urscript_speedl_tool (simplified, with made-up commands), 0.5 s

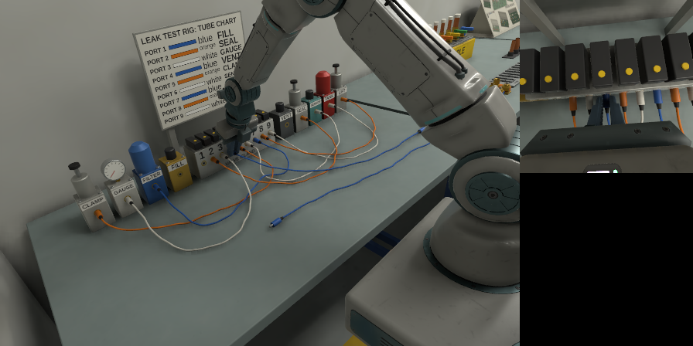R -133 447 871, -27 90 34, 78 0 63, 11. Base. Camera 1353, -6 52 85, 99 12 0

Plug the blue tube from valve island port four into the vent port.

speedl(in_tool([-0.004, 0.002, -0.012, 0.00, 0.01, 0.00]), a=5)
rq_move(201)
set_base([0.000, 0.000, 0.000])
